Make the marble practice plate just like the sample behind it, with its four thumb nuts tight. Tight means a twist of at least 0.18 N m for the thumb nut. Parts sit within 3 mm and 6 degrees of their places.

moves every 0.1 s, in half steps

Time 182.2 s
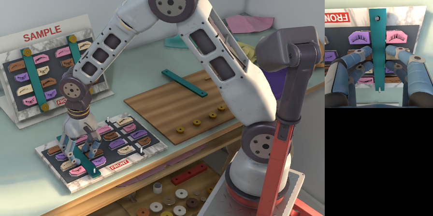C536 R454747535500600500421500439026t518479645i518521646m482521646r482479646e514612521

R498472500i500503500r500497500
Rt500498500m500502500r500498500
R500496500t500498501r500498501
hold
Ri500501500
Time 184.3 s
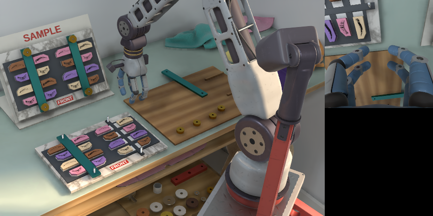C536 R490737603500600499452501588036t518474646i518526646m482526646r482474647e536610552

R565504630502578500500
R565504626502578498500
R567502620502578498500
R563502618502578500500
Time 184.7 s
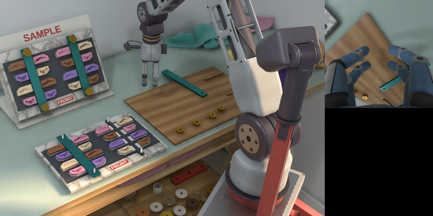C536 R503738628500600499505501600036t518474646i518526646m482526646r482474647e542616566

R559504620502578500500
R561510620500578500500
R564518614500576500500
R554524592502562498500
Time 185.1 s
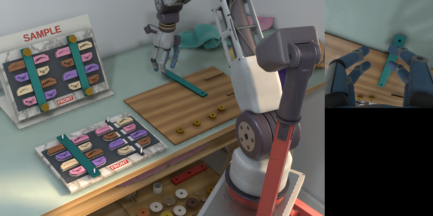C536 R516739652499600499556501583036t518474646i518526646m482526646r482474647e547625580

R537524565502546498500
R517516533502524500500
hold
hold
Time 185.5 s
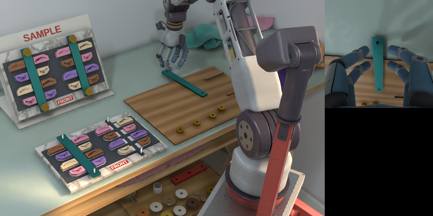C536 R521743661500600499573501569036t518474646i518526646m482526646r482474647e549630585

R500500500
R500500500
R500512498
R500534494
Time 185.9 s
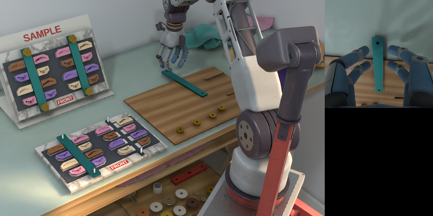C536 R521744660500600500572500569036t518474646i518526646m482526646r482474647e549631585

R498548492
R496544496
R498532498t500503500i500497500m500497500r500504500
R500522500t500505500i500496500m500496500r500505500
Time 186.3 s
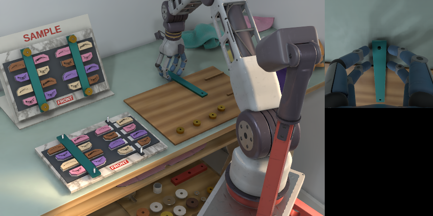C536 R521752660500600500572500569033t518476646i518525646m482524646r482476647e547634588

R500510500i500496500r500505500
R500504500t500505500i500496500m500496500r500505500
Ri500496500m500496500
Rt500501500i500499500m500501500r500501500
Rt500510496i500484495m500485495r500516494
R500500500t500521490i500470486m500470486r500530485
R502492500t500525487i500464480m500464481r500536480
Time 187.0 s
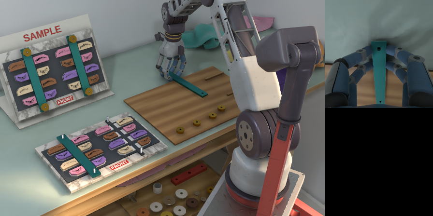C536 R521753660500600500572500569022t518482646i518520646m482520646r482482646e547635588

R502484500500502500500t500524489i500465482m500466483r500534482
R502470500t500524489i500465482m500465482r500535481
R500462500t500525488i500464481m500464481r500536480
R500470500
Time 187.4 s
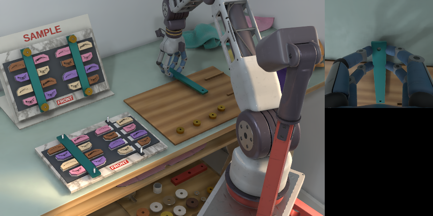C536 R521749660500600500573500568021t518482645i518520646m482520646r482482646e548632586

hold
R500498500
hold
hold
R524500499
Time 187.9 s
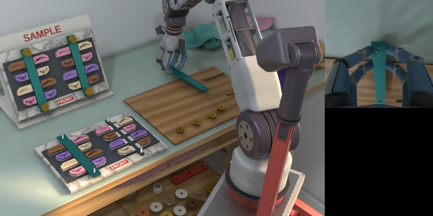C536 R521747660500600500573500569021t518482645i518520646m482520646r482482646e548631586

R550502498498504498500
R582502495500508498500
R598504492500508500500
R612502492500508500500
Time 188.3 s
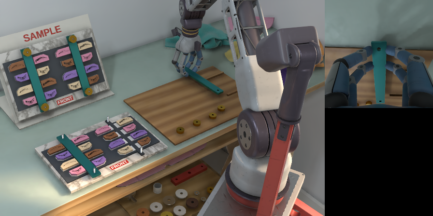C536 R538747658500600500576500565021t518482645i518520646m482520646r482482646e556628585

R612504494498510500500t500524488m500465481r500535481
R596504494498508498500
R572504495500506498500
R538510497
